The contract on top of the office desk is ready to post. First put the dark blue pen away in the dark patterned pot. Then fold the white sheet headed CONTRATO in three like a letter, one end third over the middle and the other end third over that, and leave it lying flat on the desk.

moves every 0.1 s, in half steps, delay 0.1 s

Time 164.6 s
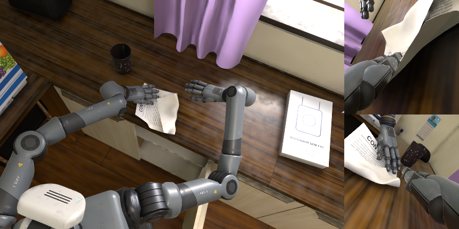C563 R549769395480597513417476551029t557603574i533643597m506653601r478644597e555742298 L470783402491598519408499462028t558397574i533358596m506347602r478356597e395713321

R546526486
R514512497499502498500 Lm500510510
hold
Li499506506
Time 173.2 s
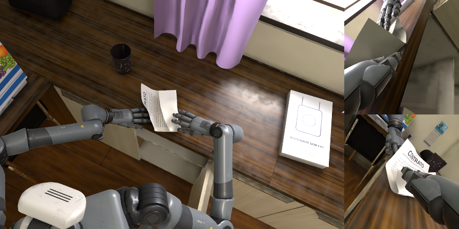C563 R531781363479596517418473550028t557603574i533643597m506652601r478644597e549754259 L464789375516598515404519478028t558397574i533357596m506347601r478356597e364717317

R466536501 L509500501
R472530503 L503500503
R468518511 L501500508
R459510516r500500501 L500500513
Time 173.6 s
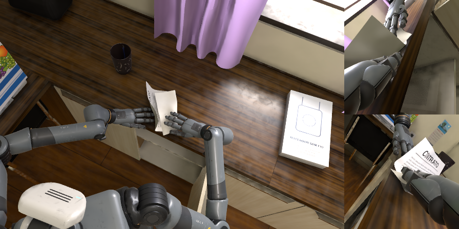C563 R523787364478596517418472550028t558603574i533643597m506652601r478644596e547756259 L466789376516598515404519478028t558397574i533357596m506347601r478356597e365716318

R457506521 L499500515
R460502520 L499500515
R477498512 L499500511
hold
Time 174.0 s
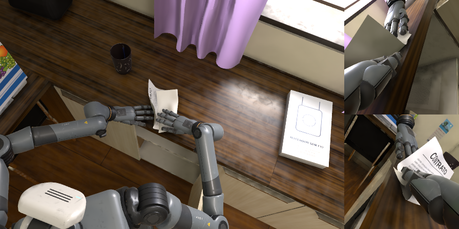C563 R516788368478596517417473550028t557603574i533643597m506652601r478644597e547757263 L465789379516598515404519478028t558397574i533357596m506347601r478356597e367717318

hold
hold
hold
hold
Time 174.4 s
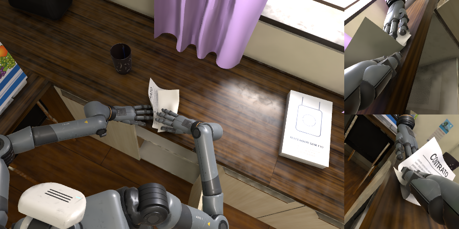C563 R516788368478596517418473549028t558603574i533643597m506652601r478644597e547758263 L465789379516598515404519478028t558397574i533357596m506347601r478356597e367717318

Li500499499
Li500501500
Li500501500
hold
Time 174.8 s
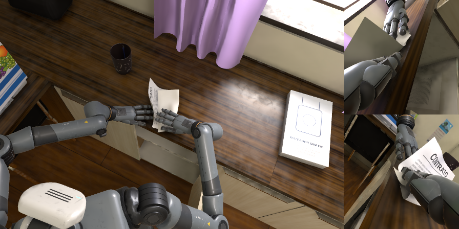C563 R516788368478596517418473549028t557603574i533643597m506652601r478644597e547758263 L465789379516598515404519478028t558397574i533357596m506347601r478356597e367717318

hold
hold
hold
hold
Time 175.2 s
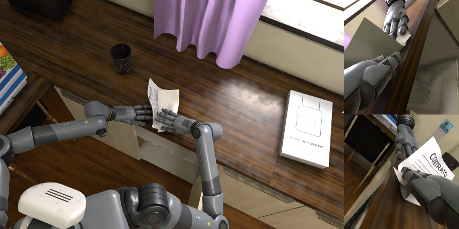C563 R516788368478596517418473549028t558603574i533643597m506652601r478644597e547758263 L465789379516598515404519478028t558397574i533357596m506347601r478356597e367717318

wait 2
R508482499 L478498503
R518464498e513482500 L456494507
R528446497499500498500 L436490509
R542436500499500496500 L426486513
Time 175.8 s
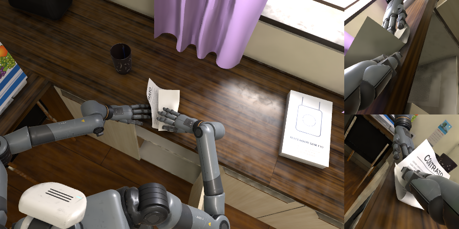C563 R518782368478596517417473549028t558603574i533643597m506652601r478644597e549754263 L459788380516598515404519478028t558397574i533358596m506347601r478356597e361717316

R562440515496498493500 L424486520
R576454529496496493500 L433488521
R583474537496496493500 L457490517
R579488538496496493500 L480494509
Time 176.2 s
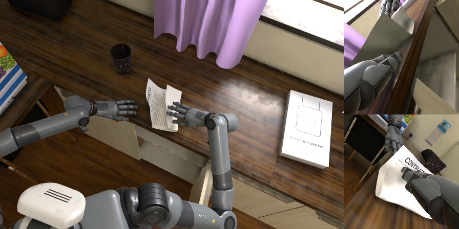C563 R533771371482597514415478548028t558603574i533643597m506652601r478644597e554749272 L444786383516598515404519478028t558397574i533358596m506347601r478356597e353718312

R548496524496498495500 L492498503
Le501490502
hold
L500498500
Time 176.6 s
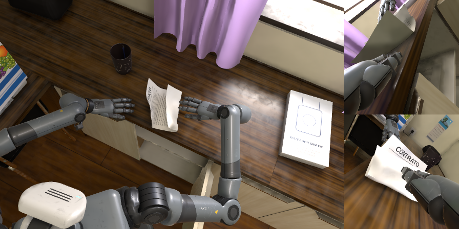C563 R541770375485598512414481548028t558603574i533643597m506652601r478644597e556747276 L442785384516598515404519478028t558397574i533358596m506347601r478356597e353717313

hold
hold
R500500500
hold
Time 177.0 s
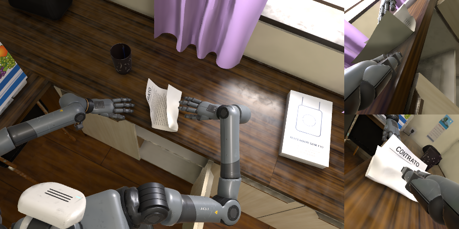C563 R541770375485598512414481548028t558603574i533643597m506652601r478644597e556747276 L443785384516598515404519478028t558397574i533358596m506347601r478356597e353717313

hold
R509520489499502498500
R514538480499504496500
R506546485
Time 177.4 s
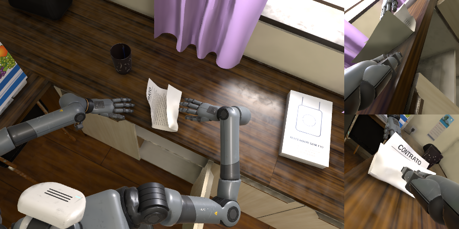C563 R543773374486598512415482549028t558603574i533643597m506652601r478644597e556747275 L442785384516598515404519478028t558397574i533358596m506347601r478356597e353717313

R492544496
R482540502
R476532504
R480528503
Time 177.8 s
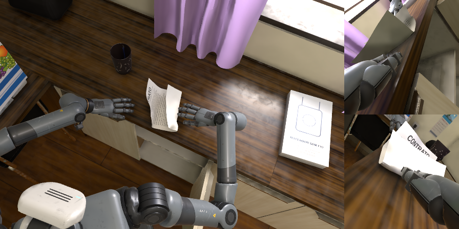C563 R540783373487598512415483549028t558603574i533643597m506652601r478644597e553751272 L443785384516598515404519478028t558397574i533358596m506347601r478356597e353717313

R485526501
R492528501
R498524501m500500501
R500518500
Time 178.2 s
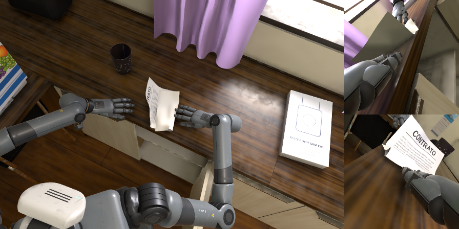C563 R538788373486598513415481549031t558603574i534645594m506656597r478644597e552753272 L442785384516598515404519478028t558397574i533358596m506347601r478356597e353717313

Rm500496505
Ri500497504m500495507
R501508497i499496504m500494508
Ri499495505m500493508
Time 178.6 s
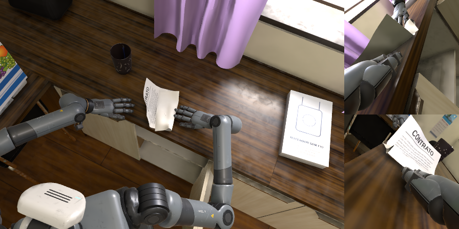C563 R538788373485598513415480549032t558603574i534645594m506657597r478644597e552753272 L442785384516598515404519478028t558397574i533358596m506347601r478356597e353717313

Rm500493509
R500508500m500492509
Ri499496504m500492509
Rm500492509
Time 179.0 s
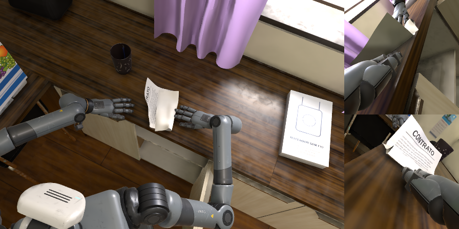C563 R538788374484598514415479549029t558603574i533642597m506655600r478644597e551753272 L442785384516598515404519478028t558397574i533358596m506347601r478356597e353717313

hold
Rm500493507
Ri500499502m500493506
Rm500493505
hold
Rm500493504
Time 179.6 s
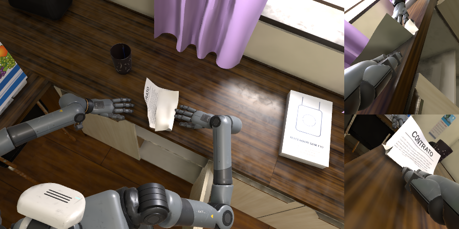C563 R538788374484598514415479549029t558603574i533642598m506654600r478644597e551754272 L442785384516598515404519478028t558397574i533358596m506347601r478356597e353717313

hold
Ri500498502m500494506
Rm500496505
Ri500498502m500496506
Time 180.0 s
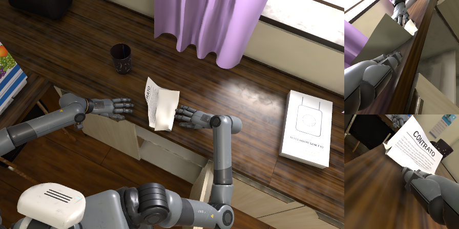C563 R538788374484598514415479549028t558603574i533642597m506653599r478644597e551753272 L442785384516598515404519478028t558397574i533358596m506347601r478356597e353717313

Rm500494508
hold
Ri500498502m500493509
Rm500492509
Ri500498502m500493508
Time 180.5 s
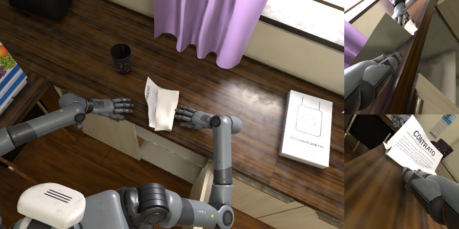C563 R538788373484598514415480549029t558603574i533642597m506654600r478644597e551753272 L442785384516598515404519478028t558397574i533358596m506347601r478356597e353717313

Ri500498503m500492509
Rm500492509
hold
Ri500499502m500491509
Ri500499501
Ri500498502m500491509
Ri500497503
Ri500500501
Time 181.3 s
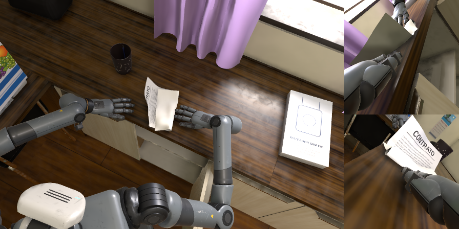C563 R538788374484598514415479549029t558603574i533642597m506653601r478644597e551753272 L442785384516598515404519478028t558397574i533358596m506347601r478356597e353717313

Rm500491510
hold
Ri500499501
Ri500498502
Ri500498501m500491509
Ri500500499
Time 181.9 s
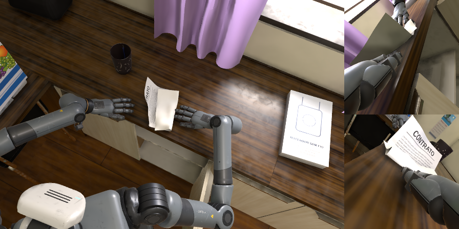C563 R538788374484598514415479549029t558603574i533642597m506654601r478644597e551754272 L442785384516598515404519478028t558397574i533358596m506347601r478356597e353717313

Ri500500499
Ri500499501m500490510
Ri500500501
Ri500499502
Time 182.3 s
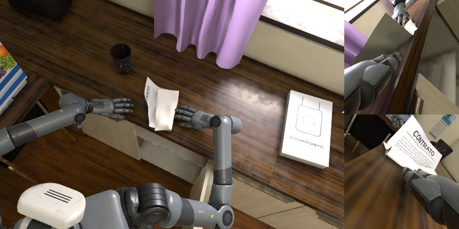C563 R538788374484598514415479549029t558603574i533642597m506654601r478644597e551754272 L442785384516598515404519478028t558397574i533358596m506347601r478356597e353717313

Ri500500501
Ri499500500
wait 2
Rm500489511
hold
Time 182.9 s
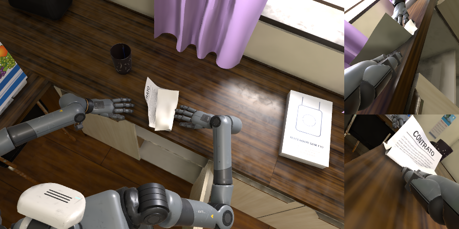C563 R538788374484598514415479549029t558603574i533643597m506653601r478644597e551754272 L442785384516598515404519478028t558397574i533358596m506347601r478356597e353717313

hold
hold
hold
hold
hold
hold
Rm500488511
hold
hold
Rm500488512
Rm500487513
hold
Rm500488512
Rm500488512
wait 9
Rm500487512
R501510496 L496500501
R493510479494506494500e505490477 L473494495
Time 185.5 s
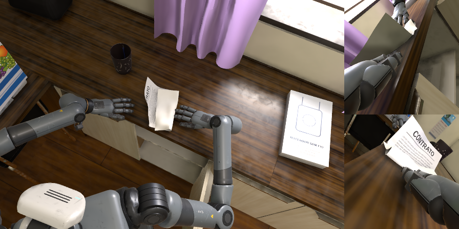C563 R538788374484598514415479549028t558603574i533643597m506653602r478644597e551754271 L442785384516598515404519478028t558397574i533358596m506347601r478356597e352717313

R483508462494512494500m500488512 L444488485
R474506450496512493500 L428482482
R473508446496512493500 L426482481
R474510448494512494500m500489510 L428484482
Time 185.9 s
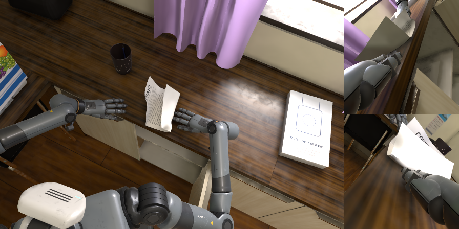C563 R534788367486598515420480556028t558603574i533643597m506652603r478644597e550753263 L432782382516598515404519478028t558397574i533358596m506347601r478356597e344716308

R474510450494512496500 L428484482e455484462
R472510450494512496500m500490510 L428486482e460484463
R472510450494512496500 L431484484e464494462
R482510466494506496500 L456490490
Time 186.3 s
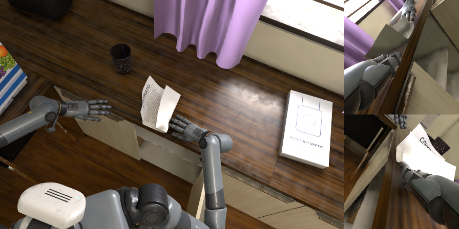C563 R528788356488598517428480566028t558603574i533643597m506652602r478644597e543753245 L414778377516597515404519478028t558397574i533358596m506347601r478356597e332714297

hold
Rm500490509
hold
R501508496
